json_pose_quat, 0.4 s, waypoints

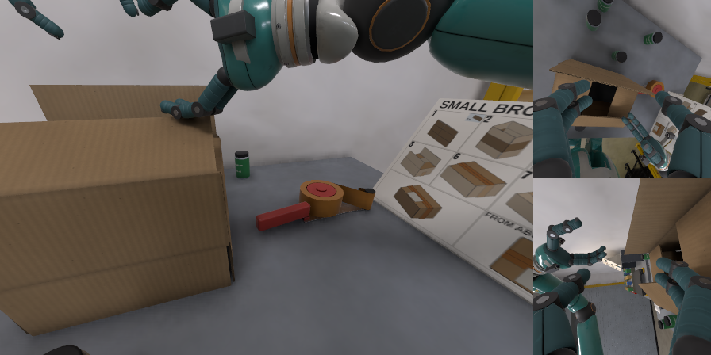R 466 122 1101, 36 93 -10, -4 -10 -99, 87, tips 0 -52 145, 12 52 146, -12 53 147. L 537 251 1164, 27 -25 -93, 50 -79 36, 86, tips 0 54 146, 12 -50 147, -12 -49 147. Base. Head 0 26. Camera 200 0 1070, 90 0 -44, 0 -100 0
{"right": {"position": [0.466, 0.122, 1.101], "rotation": [0.658, -0.731, 0.135, -0.122], "gripper": 0.087, "thumb": [0.000, -0.052, 0.145], "index": [0.012, 0.052, 0.146], "middle": [-0.012, 0.053, 0.147]}, "left": {"position": [0.537, 0.251, 1.164], "rotation": [0.160, 0.940, 0.284, 0.094], "gripper": 0.086, "thumb": [0.000, 0.054, 0.146], "index": [0.012, -0.050, 0.147], "middle": [-0.012, -0.049, 0.147]}, "base": [0.000, 0.000, 0.000], "head": [-0.002, 0.452]}

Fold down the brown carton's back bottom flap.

{"right": {"position": [0.470, 0.122, 1.085], "rotation": [0.657, -0.731, 0.139, -0.121], "gripper": 0.091, "thumb": [0.000, -0.051, 0.146], "index": [0.012, 0.057, 0.146], "middle": [-0.012, 0.056, 0.146]}, "left": {"position": [0.562, 0.241, 1.159], "rotation": [0.301, 0.841, 0.409, 0.186], "thumb": [0.000, 0.052, 0.146], "index": [0.012, -0.051, 0.147], "middle": [-0.012, -0.051, 0.147]}, "base": [0.000, 0.001, 0.000], "head": [0.006, 0.450]}
